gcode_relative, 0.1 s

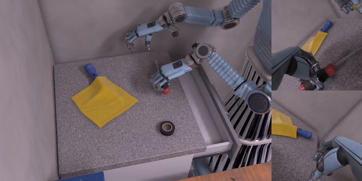R 519 -301 962, 0 0 -100, 98 -20 0, 60, tips 16 51 128, 25 127 127, 6 127 127, -11 128 122, -28 131 106. L 456 -95 911, -2 0 -100, -100 6 2, 26, tips 16 -69 126, 24 -111 127, 6 -112 127, -12 -113 122, -28 -109 106. Camera 773 812 1935, -13 -65 -75, -98 20 0

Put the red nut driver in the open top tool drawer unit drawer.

T1 G91 G1 X0.0 Y0.0 Z0.0 A0.0 B0.0 C0.0 S59.6
T2 G91 G1 X-1.6 Y0.3 Z7.9 A0.0 B0.0 C0.0 S11.3
T2 M100 (index) 0.5 0.9 1.0
